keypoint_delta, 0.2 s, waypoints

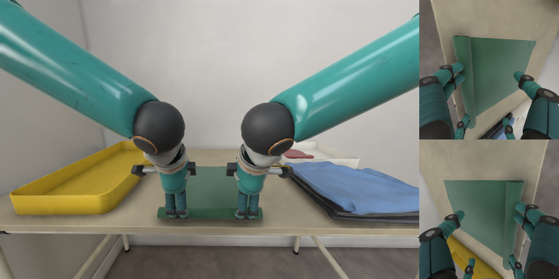R 80 226 341, 0 81 59, -1 59 -81, 90, tips 0 -54 146, 12 53 147, -12 53 147. L -68 225 342, 1 81 59, 1 -59 81, 90, tips 0 54 145, 12 -53 146, -12 -53 147. Base. Head 0 14. Camera 286, 0 25 97, 100 0 0

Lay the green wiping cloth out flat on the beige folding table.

R500500504500496499500495510t500501500i500501500m500500500 L500500504500491506500501503t500500500i500500500m500500500 B500500500
